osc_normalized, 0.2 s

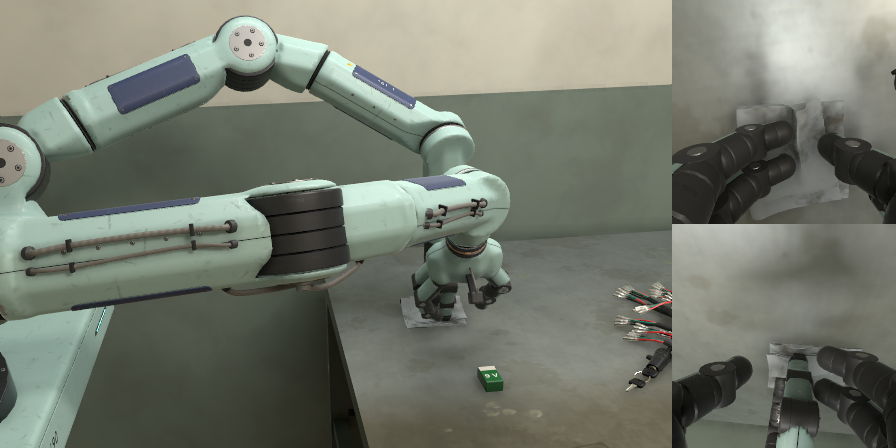R 745 198 59, 11 58 -81, -99 10 -7, 53, tips 0 -38 177, 15 37 178, -15 37 178. L 739 284 26, 0 -4 -100, -11 -99 4, 18, tips 0 40 176, 15 -1 175, -15 -1 175. Camera 424 -954 606, 10 94 -32, 99 -11 -3

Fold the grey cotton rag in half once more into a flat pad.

[0.000, 0.000, 0.000, 0.000, 0.000, 0.000, 0.31, 0.000, 0.000, 0.000, 0.000, 0.000, 0.000, 0.000, 0.000, 0.000, 0.020, 0.042, 0.050, -0.123, 0.013, -0.002, 0.76, 0.000, 0.000, 0.000, 0.000, 0.000, 0.000, 0.000, 0.000, 0.000]
